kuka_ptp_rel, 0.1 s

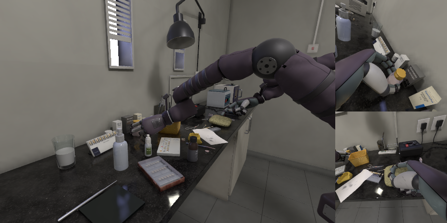R joints -33 50 -4 72 40 34 -14, 609 244 822, -35 59 -73, 87 48 -2, 0, tips 35 89 106, 29 118 140, 5 31 67, -9 30 61, -21 30 56. L joints 43 32 11 76 75 -48 -1, 587 765 798, 70 53 -49, 63 -77 6, 30, tips 14 -13 140, 25 -58 141, 7 -58 141, -9 -36 58, -23 -35 52. Torso joints 305. Camera -154 770 1055, 95 -19 -23, -19 -98 2

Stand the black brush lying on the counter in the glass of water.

L: GRIP(15.4)
L: SET_thumb({thumb_x -1.4, thumb_y 11.5, thumb_z 2.5})
L: SET_index({index_x 1.1, index_y -5.7, index_z 2.2})
L: SET_middle({middle_x 0.5, middle_y -5.0, middle_z 2.5})
